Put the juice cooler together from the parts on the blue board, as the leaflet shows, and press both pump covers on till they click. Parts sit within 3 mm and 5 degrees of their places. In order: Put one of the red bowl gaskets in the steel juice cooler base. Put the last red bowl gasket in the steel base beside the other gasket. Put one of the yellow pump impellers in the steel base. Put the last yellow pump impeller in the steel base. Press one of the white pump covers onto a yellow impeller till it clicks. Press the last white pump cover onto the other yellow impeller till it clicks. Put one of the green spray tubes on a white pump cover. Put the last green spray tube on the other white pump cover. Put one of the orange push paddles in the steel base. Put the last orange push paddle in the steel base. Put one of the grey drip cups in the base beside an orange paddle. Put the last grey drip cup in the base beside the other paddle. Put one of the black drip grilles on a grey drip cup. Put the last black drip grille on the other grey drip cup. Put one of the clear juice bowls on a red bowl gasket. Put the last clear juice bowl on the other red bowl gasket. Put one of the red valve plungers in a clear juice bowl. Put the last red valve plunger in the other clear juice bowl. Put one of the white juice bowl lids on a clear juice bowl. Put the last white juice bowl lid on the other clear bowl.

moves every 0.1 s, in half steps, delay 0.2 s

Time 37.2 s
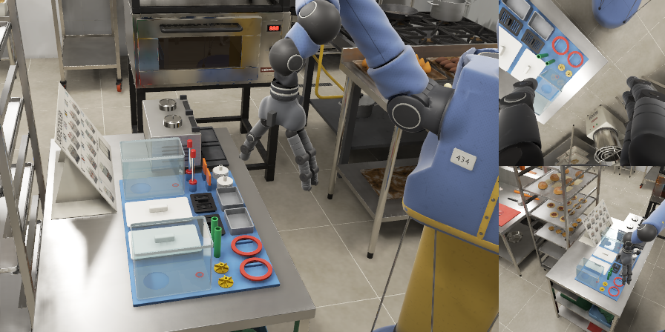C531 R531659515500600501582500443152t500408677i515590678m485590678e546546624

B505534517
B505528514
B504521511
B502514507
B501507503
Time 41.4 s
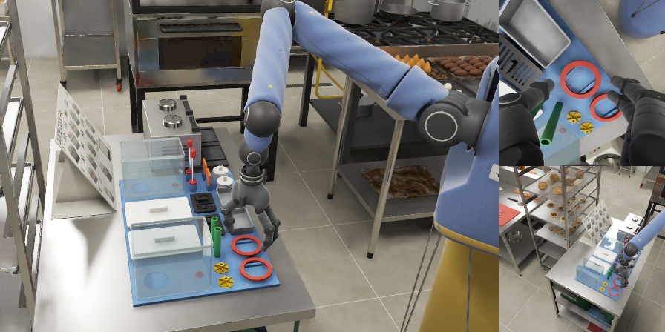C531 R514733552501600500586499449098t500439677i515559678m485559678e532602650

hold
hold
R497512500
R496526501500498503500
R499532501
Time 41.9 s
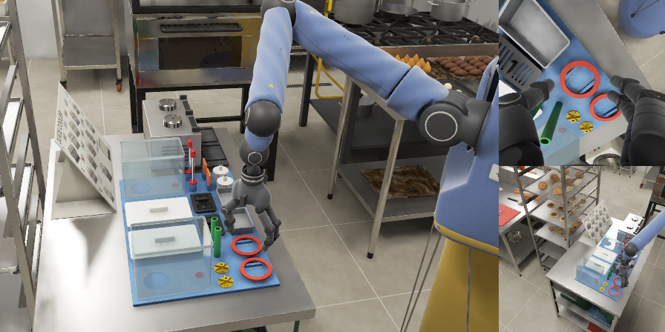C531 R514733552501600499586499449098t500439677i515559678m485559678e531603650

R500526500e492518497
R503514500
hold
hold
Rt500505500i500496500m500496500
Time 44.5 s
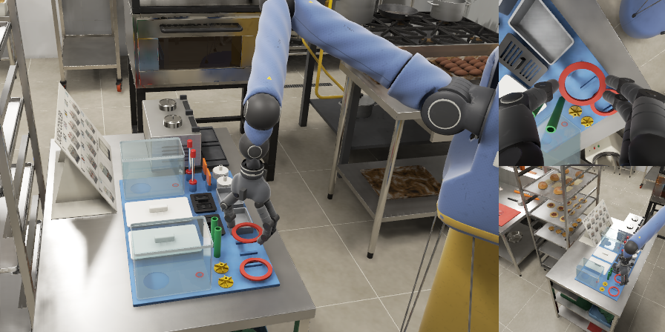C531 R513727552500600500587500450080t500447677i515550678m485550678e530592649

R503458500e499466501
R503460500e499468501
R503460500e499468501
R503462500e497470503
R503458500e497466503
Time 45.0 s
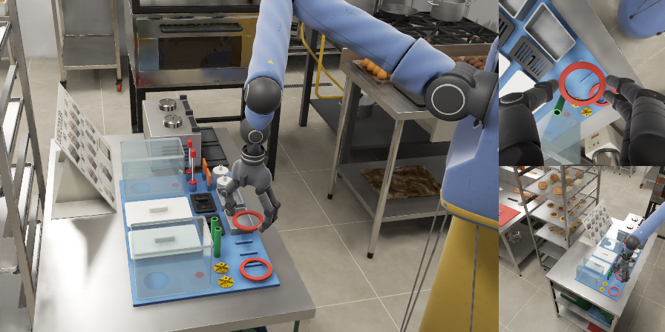C531 R513716552500600500587500450080t500447677i515550678m485550678e530582649

R504454501e500462503
R504458501e500466503
R503462500e499470501
R503462500e499470501
R503462500e499470501
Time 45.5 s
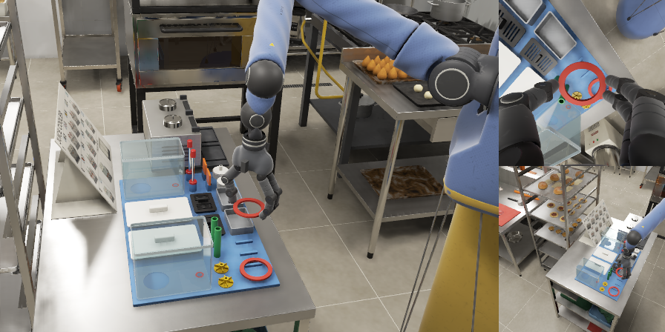C531 R513706552500600500587500450080t500447677i515550678m485550678e530571649

R503464500e497470503
R503464500e496470501
R504470501e494474500
R504480501e496486501
Re499498501
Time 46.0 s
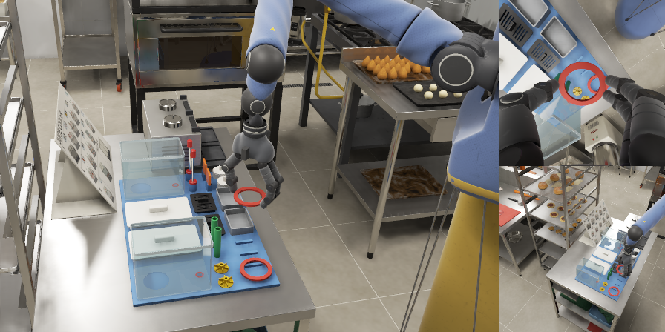C531 R513696552500600499587500450080t500447677i515550678m485550678e530562649

hold
hold
hold
hold
R499476507500502500500
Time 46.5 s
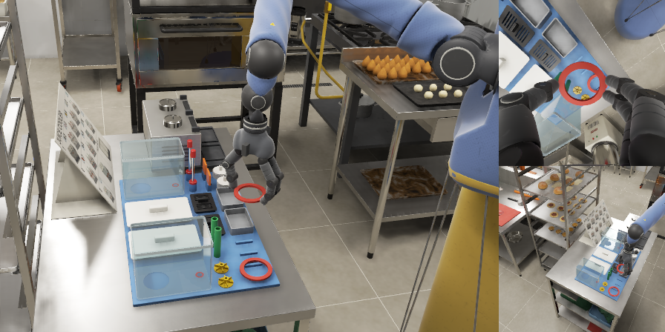C531 R513695552500600500587500450080t500447677i515550678m485550678e530561649

R494458517500504500500e521466516
R486452539500508500500e537442523
R474456562500514500500e545442534
R464464578500516500500e549454544
R458474589500516500500e549462544
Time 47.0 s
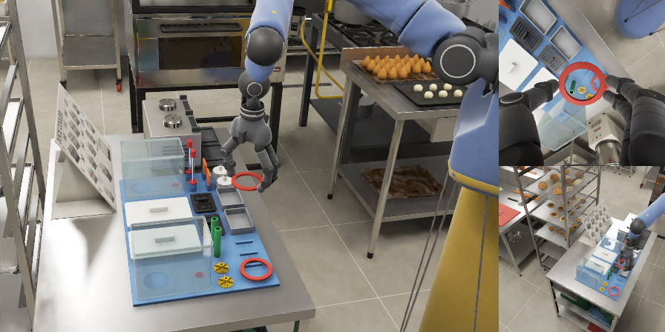C531 R509687560500600499583500445080t500447677i515550678m485550678e537550654

R454480596500514500500
R454484596500514500500
R454488596501514501500
R456490594501512501500
R454490596501512501500
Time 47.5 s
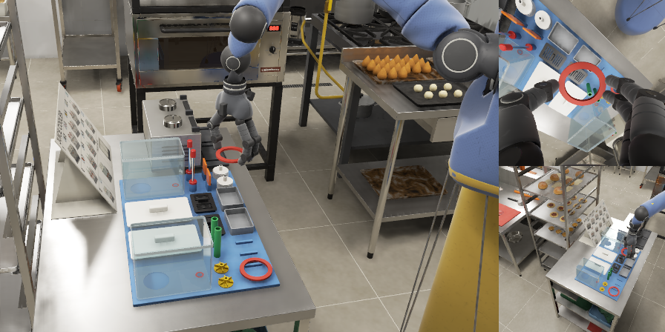C531 R497683585500600499575499434080t500448677i515550678m485550678e551540665

R455492597501512501500
R455492597501514501500
R455494597501514501500
R455494597501514501500e510484499
R457496596501516501500e504486493
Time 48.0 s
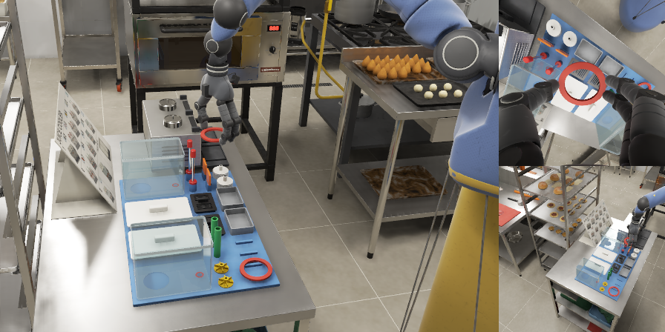C531 R484681612500600499566499425080t500448677i515550678m485550678e559536671

R456494594501516501500
R454496596501514501500
R454498599501514501500
R455500597501516501500
R456498594501516501500
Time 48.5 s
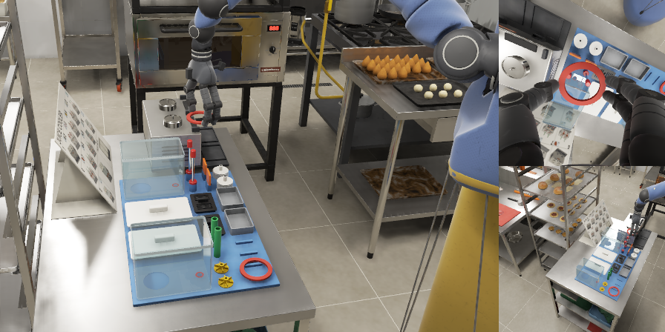C531 R471681638500600499555499417080t500448677i515550678m485550678e561535672

R456498594501514501500
R456498594501512501500
R457500596501512501500
R456502594501514501500
R456504594501514501500
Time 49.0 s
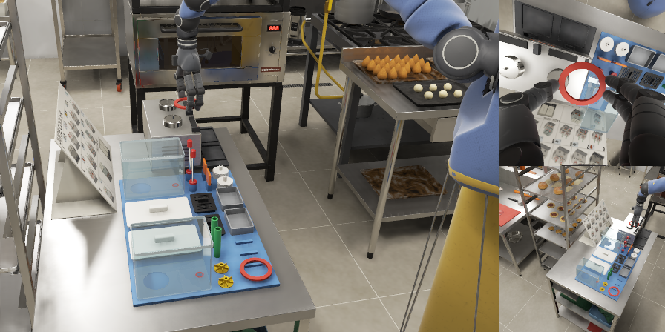C531 R459682665501600499544499410080t500448677i515550678m485550678e559540673

R456506594501512501500
R456508594501512501500
R457514593501514501500
R458522592503516503500
R463534579503514503500
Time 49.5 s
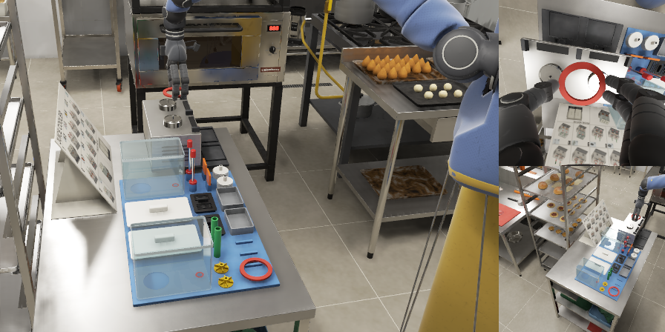C531 R446685691501600498532498405080t500448677i515550678m485550678e551551673

R471548562
R484550535501502501500
R496542513
R503522500
R506506497
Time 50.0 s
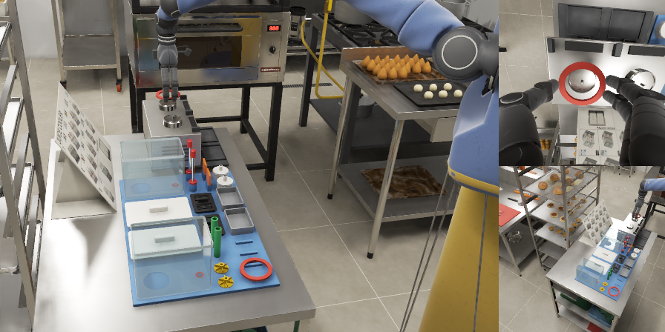C531 R439697705501600498526498403080t500448677i515550678m485550678e543565672

hold
hold
hold
hold
hold
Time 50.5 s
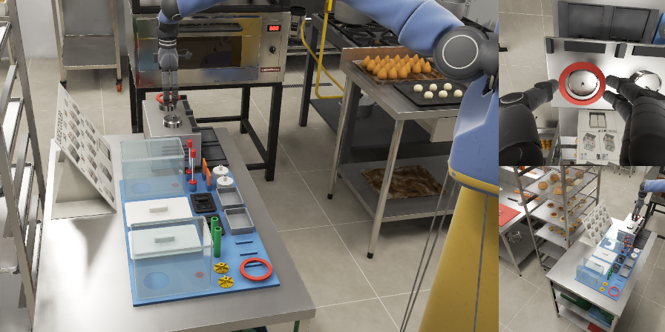C531 R439698705500600499526499403080t500448677i515550678m485550678e543566673

R503496497
R503496497
hold
hold
R503498500
R501500499503502503500
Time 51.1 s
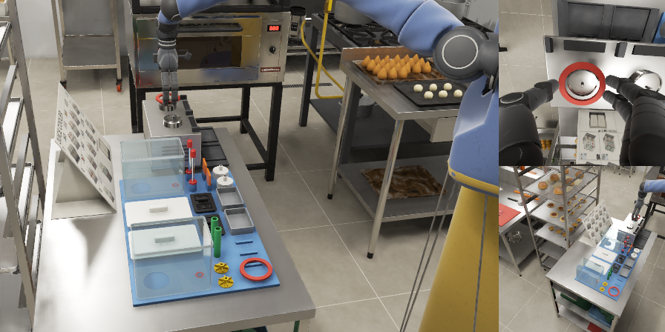C531 R439698705500600499526499403080t500448677i515550678m485550678e543566673

R501502496
R501504496503500500500
R503506497
R503506497
R503504500
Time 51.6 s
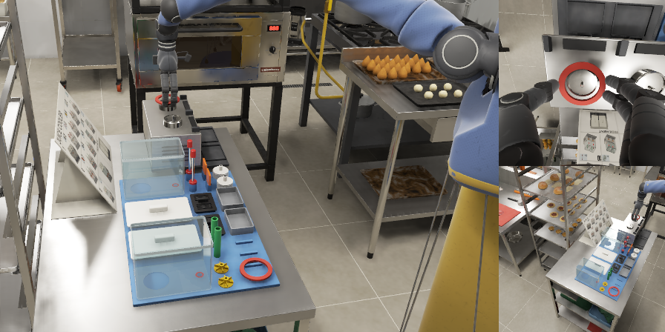C531 R439700704499600501525501403080t500448677i515550678m485550678e543566672

R504502501
R504500501
R504500499
R503502497
R501504499
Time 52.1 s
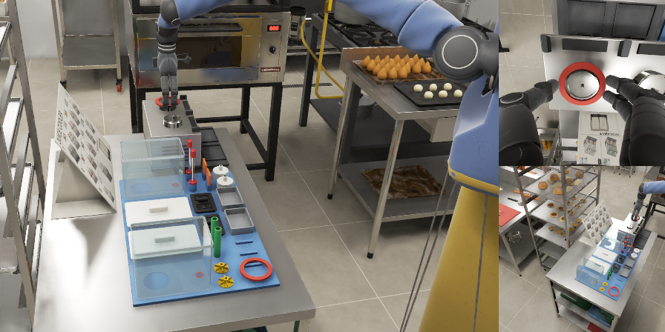C531 R439702704499600501525501403080t500448677i515550678m485550678e542567672

R503504500
R503506500
R503506500
R503504500
R504504499
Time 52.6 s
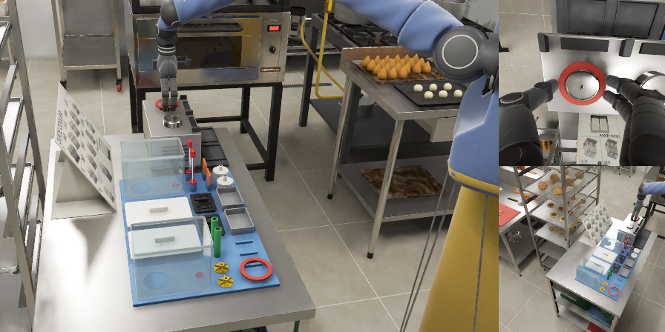C531 R439704704499600501525501403080t500448677i515550678m485550678e542569672

R504506499
R503504500
R503500500
hold
hold
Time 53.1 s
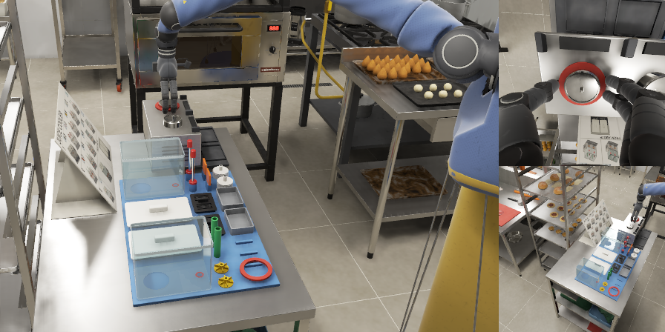C531 R439706704499600501525501403080t500447677i515550678m485550678e541570673

hold
Rt500508500m500494500
Rt500503500i500497500m500497500
Rt500499500i500501500m500501500
Rt500498500i500502500m500502500
Rt500498500i500503500m500503500
Rt500497500i500505500m500504500
Rt500495500i500508500m500508500
Ri500508500m500508500
Ri500507500m500507500
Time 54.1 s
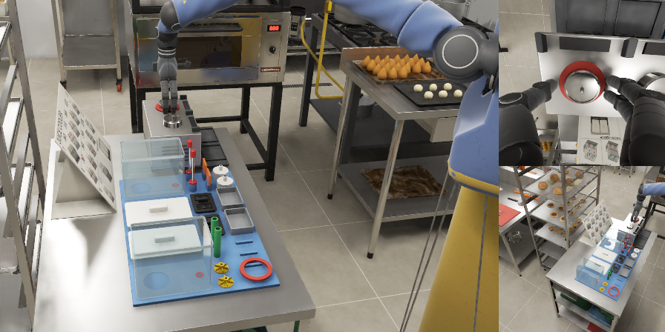C531 R439706704499600501525501403090t500443677i515555678m485555678e541570673

Rm500505500
Ri500503501
R504484499
R504462499i500500501m500499501
R510444490501496501500i500497500m500497500
